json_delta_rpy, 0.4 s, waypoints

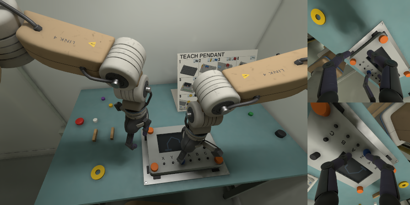R 314 -102 74, -1 1 -100, -77 64 1, 34, tips 0 -26 146, 0 25 146. L 333 71 130, -2 0 -100, 87 -50 -2, 41, tips 0 29 147, 0 -28 147. Base. Camera 99 5 564, 69 5 -72, 7 -100 0

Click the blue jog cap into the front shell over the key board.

{"right": {"position": {"x": -17.9, "y": 13.0, "z": -6.4}, "rotation": {"roll": -0.5, "pitch": -0.6, "yaw": 0.0}, "grip": 0.28, "thumb": {"thumb_x": 0.0, "thumb_y": -0.1, "thumb_z": 0.0}, "index": {"index_x": 0.0, "index_y": 0.5, "index_z": 1.1}}, "left": {"position": {"x": -0.8, "y": 0.1, "z": 0.9}, "rotation": {"roll": 0.1, "pitch": -0.1, "yaw": 0.0}, "thumb": {"thumb_x": 0.0, "thumb_y": 0.6, "thumb_z": 0.0}, "index": {"index_x": 0.0, "index_y": -0.1, "index_z": 0.0}}}
